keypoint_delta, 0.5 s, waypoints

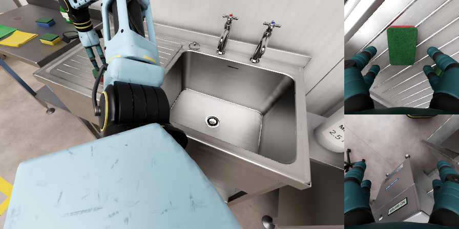R 427 269 -177, 0 100 0, -34 0 94, 112, tips 19 -66 131, 19 66 131, -19 66 131, -19 -66 131. L -320 398 590, 0 100 0, -44 0 90, 82, tips 19 49 131, 19 -48 131, -19 -49 131, -19 49 131. Camera 1380, 0 80 60, 100 0 0

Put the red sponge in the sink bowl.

R500500500t500500500i500500500m500500500r500500500 L497571499502499494498499506t500497500i500503500m500503500r500497500
